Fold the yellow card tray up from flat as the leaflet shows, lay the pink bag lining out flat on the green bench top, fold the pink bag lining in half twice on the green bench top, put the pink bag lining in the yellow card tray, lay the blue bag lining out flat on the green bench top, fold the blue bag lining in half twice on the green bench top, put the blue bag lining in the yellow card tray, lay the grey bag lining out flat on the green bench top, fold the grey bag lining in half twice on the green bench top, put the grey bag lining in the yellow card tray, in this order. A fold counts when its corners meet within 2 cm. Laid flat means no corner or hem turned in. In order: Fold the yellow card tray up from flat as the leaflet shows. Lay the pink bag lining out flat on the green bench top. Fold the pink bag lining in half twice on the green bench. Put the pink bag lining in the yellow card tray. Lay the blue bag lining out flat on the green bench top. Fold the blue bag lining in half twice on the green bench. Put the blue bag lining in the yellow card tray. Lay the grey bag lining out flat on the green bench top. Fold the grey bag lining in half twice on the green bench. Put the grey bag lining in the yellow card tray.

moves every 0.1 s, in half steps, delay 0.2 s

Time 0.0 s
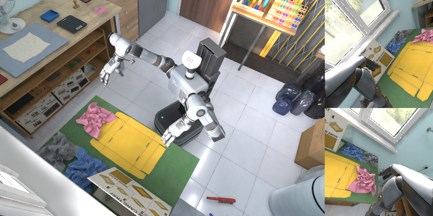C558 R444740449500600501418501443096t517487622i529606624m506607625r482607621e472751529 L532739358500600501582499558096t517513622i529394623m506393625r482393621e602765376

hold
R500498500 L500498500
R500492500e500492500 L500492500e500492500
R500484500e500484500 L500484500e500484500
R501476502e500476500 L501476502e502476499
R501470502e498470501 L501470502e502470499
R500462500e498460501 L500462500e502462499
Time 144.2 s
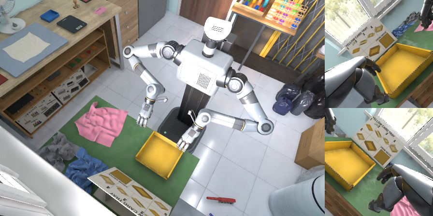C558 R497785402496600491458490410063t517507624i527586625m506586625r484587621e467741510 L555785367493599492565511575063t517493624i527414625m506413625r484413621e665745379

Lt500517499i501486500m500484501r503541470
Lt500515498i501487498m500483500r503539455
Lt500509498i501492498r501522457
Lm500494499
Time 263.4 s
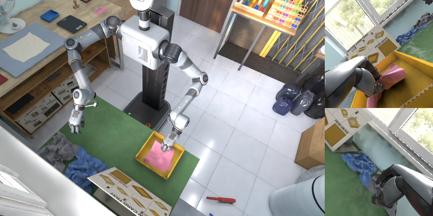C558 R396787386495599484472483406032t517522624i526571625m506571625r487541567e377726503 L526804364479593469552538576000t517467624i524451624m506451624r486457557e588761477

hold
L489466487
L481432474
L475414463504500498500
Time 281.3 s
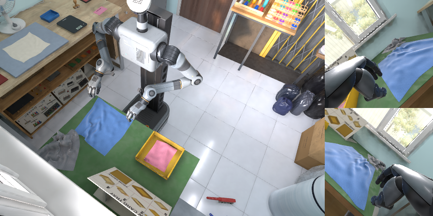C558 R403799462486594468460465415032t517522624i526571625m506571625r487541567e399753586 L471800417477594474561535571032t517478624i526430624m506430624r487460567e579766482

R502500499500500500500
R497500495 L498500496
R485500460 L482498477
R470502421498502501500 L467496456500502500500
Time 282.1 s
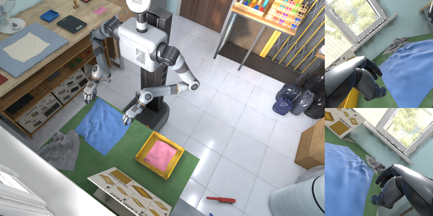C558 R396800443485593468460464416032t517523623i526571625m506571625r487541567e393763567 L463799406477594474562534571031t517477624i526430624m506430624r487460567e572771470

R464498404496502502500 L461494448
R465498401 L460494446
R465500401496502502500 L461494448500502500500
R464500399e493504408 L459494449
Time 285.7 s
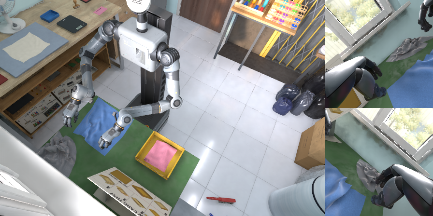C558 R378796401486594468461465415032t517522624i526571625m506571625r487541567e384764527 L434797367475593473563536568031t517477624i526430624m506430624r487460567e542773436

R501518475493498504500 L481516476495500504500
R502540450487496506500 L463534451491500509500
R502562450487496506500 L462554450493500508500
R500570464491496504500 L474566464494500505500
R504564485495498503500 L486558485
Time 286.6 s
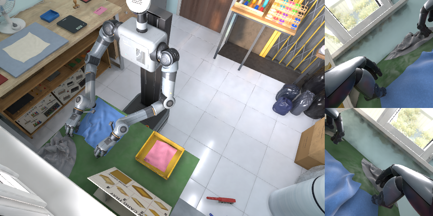C558 R378812391483590460465456417028t518526623i526571625m506571625r487541567e394770520 L427812358470590468562544566030t517476623i526430624m506430624r487460567e530776439

R432506529t498493501e472484525 L497504495
R456486519t498492501e472482520 L500484496t499503500
R486468513t497491501e474482519 L505464502t500503501
R519466535t499496500e481490543 L525464532t500501500
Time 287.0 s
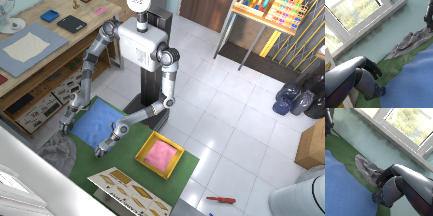C558 R366812397483590460465456417028t518527623i526571625m506571625r487541567e388767525 L427812358470590468562543566030t517476623i526430624m506430624r487460567e530776438

R540478569502500499500t500501500 L547478564502498499500e564508531
R552486588504502498500 L559486580504498498500
R552486588504502498500 L560488582503498496500
R550490585506500499500 L559492580503500496500
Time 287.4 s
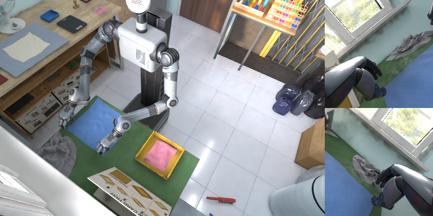C558 R370806406483590461464457417033t516521624i526571625m506571625r487541567e386765538 L433806366471590469561543567031t517477623i526430624m506430624r487460567e542777443

R550492585506500499500 L556492579503500496500
R551490586504502498500e509486578 L559490580505498496500
R551490586504502498500 L559488580
R553490586505500497500 L559490580503500496500e564484558
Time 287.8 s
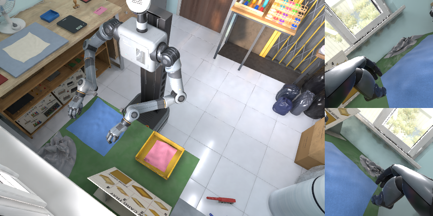C558 R381804425484592464463460416032t516522624i526571625m506571625r487541567e388764555 L446804383473592470561540568031t517477623i526430624m506430624r487460567e555778456

R553490586505500497500 L559492580505500496500e564480558
R550490585504502498500 L558490578e560476564
R550490585504502498500 L559490580504498498500e556470570
R551490586506502499500 L559490580503498496500
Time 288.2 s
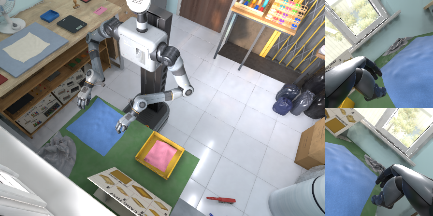C558 R392802443485593466462463415032t516523624i526571625m506571625r487541567e392760571 L459802400475593472562537569031t517477623i526430624m506430624r487460567e569774469

R548490581 L555492576505498496500
R529494550 L534496548
R511498517502500499500
hold
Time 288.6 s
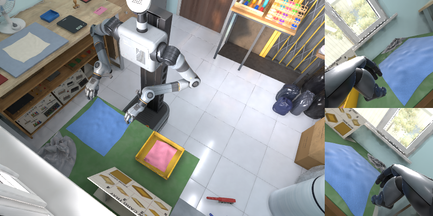C558 R403799461485594469461465415032t516522624i526571625m506571625r487541567e397754584 L472799417478594474561534571031t517477623i526430624m506430624r487460567e579766483

L498502496
hold
hold
R501500502
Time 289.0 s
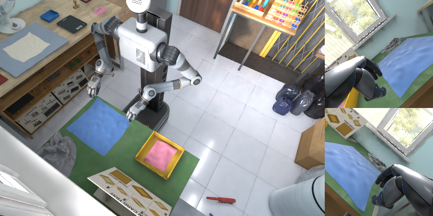C558 R403799461485594469460466415032t516523624i526571625m506571625r487541567e397753584 L471800417478594474561534571031t517477623i526430624m506430624r487460567e579766483

L500500500
hold
hold
hold
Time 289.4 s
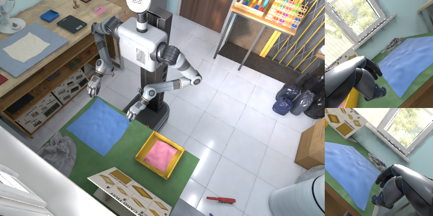C558 R403799461485594469460466415032t516523624i526571625m506571625r487541567e397753584 L471800417478594474561534571031t517477623i526430624m506430624r487460567e579766483

Le509492487
Le520484464
Le526478448
Le525476441
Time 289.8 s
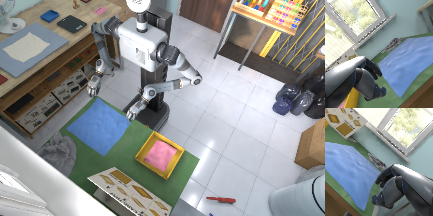C558 R403799461485594469460466415032t516523624i526571625m506571625r487541567e397753584 L472799417478594474561534571031t517477623i526430624m506430624r487460567e580765480

R497502495t500498500i500503500m500503500 L495502498t500503500i500497500m500497500e516480441
R490512471498500501500t500492500i501508500m500508500 L465512484499500503500t500508500i501491500m500491500e481514447
R480522445496500502500t500487500i501513500m500513500 L435522467497500504500t500514500i501486500m500486500e444546454
R475532434496500502500t500483500i502517500m500517500 L422530462496502502500t500517500i502483500m500483500
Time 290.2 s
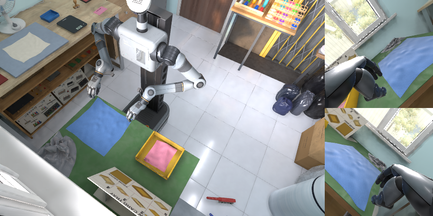C558 R402800460485594469460466415034t516522624i526572625m506572625r487541567e397755582 L471800417478594474561534571034t517479623i526428625m506428624r487460567e582763468

R478534442496500502500t500483500i502517500m500517500e496536451 L428534466496502502500t500517500i502484500m500484500
R490540465e503526470 L457540481m500489500
R500540491e514516491 L488540499
R511526517e519504515 L514528520
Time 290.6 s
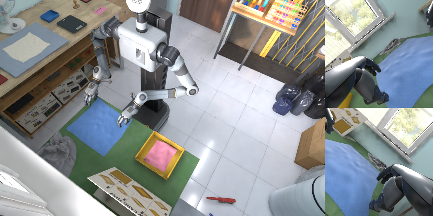C558 R398807447484593467461463416072t516503624i528591625m506591625r487541567e396763572 L455807409476593472561537570072t517497624i528409625m506409625r487460567e568772462

R518516536e519494531 L526512534
R522514540t502493499e521492539 L528510540
R521508539t502489499e521488539 L528506540t500508499
R515490526496500500500t502486499e515488531 L520486528497500504500t500510499
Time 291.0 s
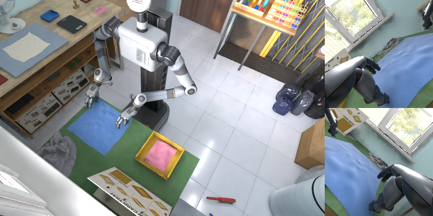C558 R400810451484593467461463416070t516508624i528595625m506595625r487541567e399762576 L458810414475593472561537570072t517494624i528406625m506406625r487460567e572771467

R509470518490500503500t501485498e514488529 L513468518492500506500t500511499
R519470535480500510500e546484553 L524470531484498512500t500504500e532476547
R536486560473502513500t499501500e582476578 L541486556478498519500t500499500e547458582
R542510568471500514500t499504501e574470569 L546512567477500520500t500497500e546452571
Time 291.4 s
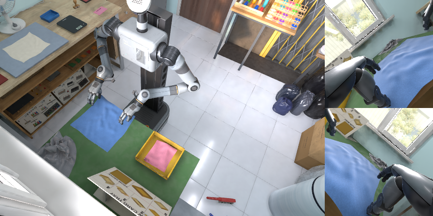C558 R403806456482591462462458418083t518495623i528595625m506595625r487541567e405760584 L461806419472591468559542568082t517504623i528406625m506406625r487460567e578768475

R538534559471500514500t499505501e526470539 L539538561477502520500e536460520
R527556542470498512500 L526556541477502520500e521478474
R508568516469498513500 L511568513476502523500
R492566493470498512500 L495566489477502522500
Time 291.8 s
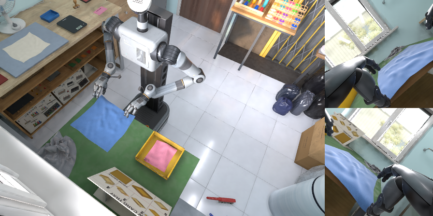C558 R411809469473579445466439429081t517498624i528595625m506595625r487541567e412754593 L470810432461579453552561560079t517501623i528406625m506406625r487460567e585760481

R477540467483498506500 L479542466486502513500
R473510458 L472508456
R482482471 L482480471
R494468492 L494468492
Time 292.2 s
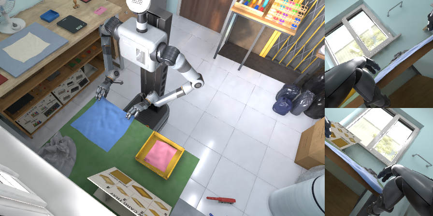C558 R408820464469567433472426439080t517499624i528595625m506595625r487541567e408761585 L467820426451567444544575550079t517501623i528406625m506406625r487460567e580766472

R500476500 L502476499
hold
L500500500
Lt500499501
